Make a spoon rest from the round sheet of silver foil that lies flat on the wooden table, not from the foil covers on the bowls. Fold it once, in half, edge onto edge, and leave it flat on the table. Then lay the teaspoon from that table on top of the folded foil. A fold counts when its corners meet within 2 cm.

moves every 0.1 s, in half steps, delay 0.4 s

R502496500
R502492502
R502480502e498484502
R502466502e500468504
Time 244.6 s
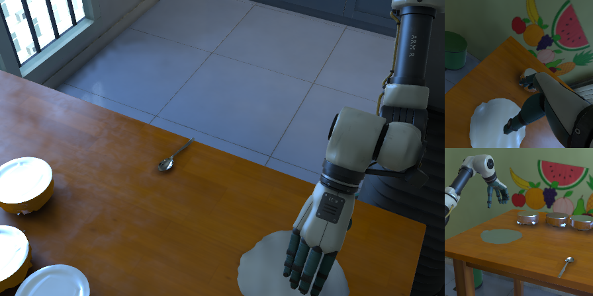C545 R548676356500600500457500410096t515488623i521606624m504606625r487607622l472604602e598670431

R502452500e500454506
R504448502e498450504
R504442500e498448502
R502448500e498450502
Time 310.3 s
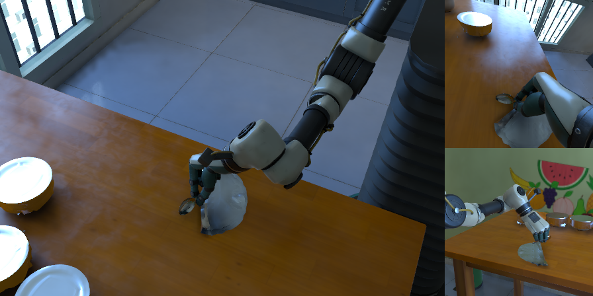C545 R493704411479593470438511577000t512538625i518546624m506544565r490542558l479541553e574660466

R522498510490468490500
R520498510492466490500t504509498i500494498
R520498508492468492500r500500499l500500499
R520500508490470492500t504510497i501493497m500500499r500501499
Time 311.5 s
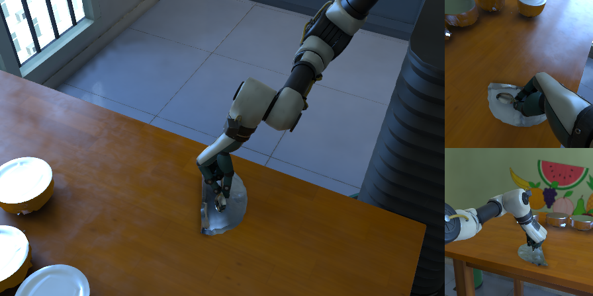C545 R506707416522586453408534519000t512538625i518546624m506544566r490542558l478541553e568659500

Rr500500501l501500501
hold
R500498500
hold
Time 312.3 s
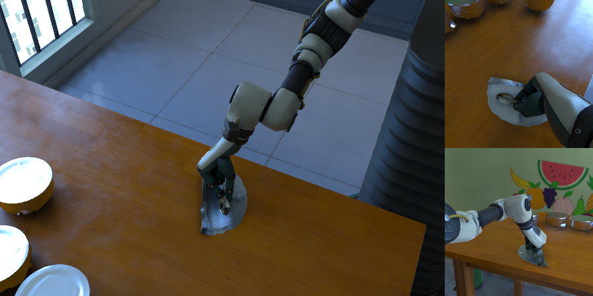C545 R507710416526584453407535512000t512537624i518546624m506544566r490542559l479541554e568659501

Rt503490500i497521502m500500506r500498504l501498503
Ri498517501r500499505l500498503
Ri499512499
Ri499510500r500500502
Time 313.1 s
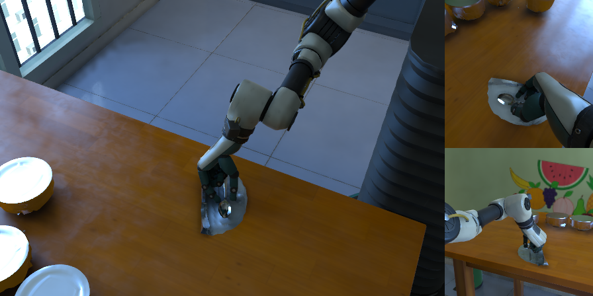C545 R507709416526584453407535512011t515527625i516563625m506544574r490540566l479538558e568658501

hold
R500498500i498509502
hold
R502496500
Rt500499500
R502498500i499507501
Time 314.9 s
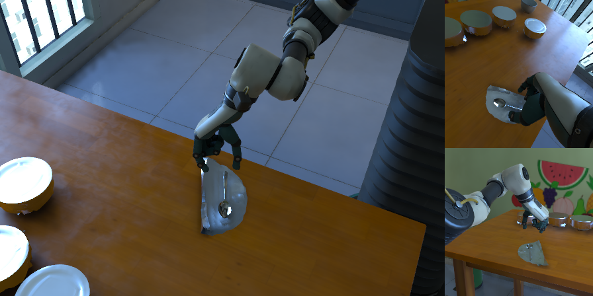C545 R505686420519593470403522507032t515514625i515580625m506544574r490540566l479539559e559653503

hold
hold
hold
R502496498500500502500
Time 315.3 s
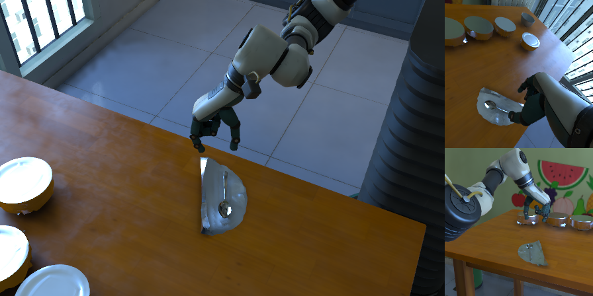C545 R503676422514597482401514503032t515514625i515579625m506544574r490540566l479539559e556651500

R502498498
R502498498
hold
hold
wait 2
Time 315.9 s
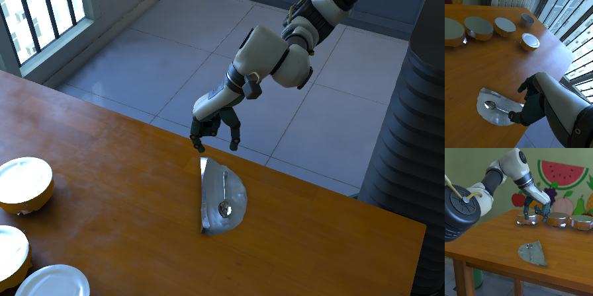C545 R503676422513597482401514503032t515514625i515579625m506544574r490540566l479539559e557652500

hold
hold
hold
hold
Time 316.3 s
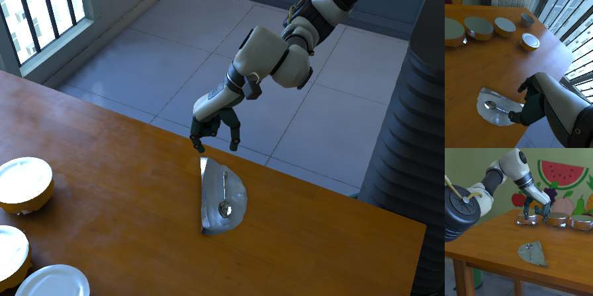C545 R503677422513597482401514503032t515514625i515579625m506544574r490540566l479539559e557652500

hold
hold
hold
hold
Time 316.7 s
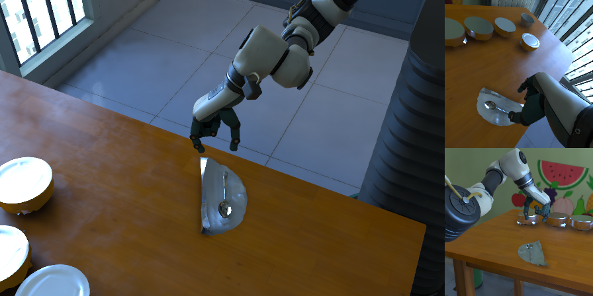C545 R503677422513597482401514503032t515514625i515579625m506544574r490540566l479539559e557652500

done
